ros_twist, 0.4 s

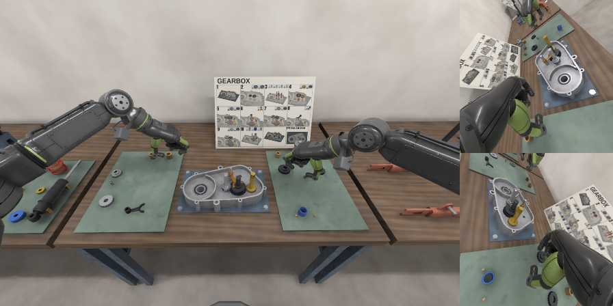R 488 -221 99, 0 0 -100, 64 77 0, 22, tips 16 21 106, 17 73 108, 6 44 74, -10 40 66, -22 39 60. L 547 193 117, -1 3 -100, -25 97 3, 26, tips 16 -18 106, 16 -76 108, 6 -43 74, -10 -40 66, -21 -39 60. Base. Head 0 43. Camera 106 0 546, 73 0 -68, 0 -100 0

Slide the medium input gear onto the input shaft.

right_twist: {linear: {x: 0.000, y: 0.001, z: 0.000}, angular: {x: 0.00, y: 0.00, z: 0.00}}
right_gripper: {position: 0.022}
right_thumb: {thumb_x: 0.000, thumb_y: 0.000, thumb_z: 0.000}
right_index: {index_x: 0.000, index_y: 0.000, index_z: 0.000}
right_middle: {middle_x: 0.000, middle_y: 0.000, middle_z: 0.000}
right_ring: {ring_x: 0.000, ring_y: 0.000, ring_z: 0.000}
right_little: {little_x: 0.000, little_y: 0.000, little_z: 0.000}
left_twist: {linear: {x: 0.021, y: 0.181, z: -0.037}, angular: {x: -0.01, y: 0.00, z: 0.36}}
left_gripper: {position: 0.027}
left_thumb: {thumb_x: 0.000, thumb_y: 0.000, thumb_z: 0.000}
left_index: {index_x: 0.000, index_y: 0.000, index_z: 0.000}
left_middle: {middle_x: 0.000, middle_y: 0.000, middle_z: 0.000}
left_ring: {ring_x: 0.000, ring_y: 0.000, ring_z: 0.000}
left_little: {little_x: 0.000, little_y: 0.000, little_z: 0.000}
cmd_vel: {linear: {x: 0.000, y: 0.000}, angular: {z: 0.000}}
head: {pan: 0.00, tilt: 0.00}
